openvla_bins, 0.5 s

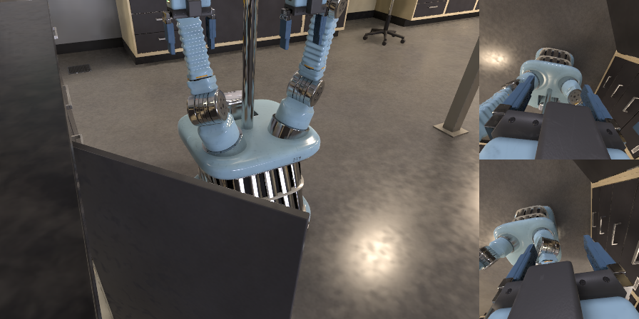R -122 -288 878, -1 82 58, -90 24 -36, 94. L 164 -314 921, -1 81 58, -90 24 -36, 94. Camera 1203, 1 -82 -58

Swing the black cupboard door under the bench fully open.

127 145 112 119 121 118 247 128 128 128 128 128 128 255
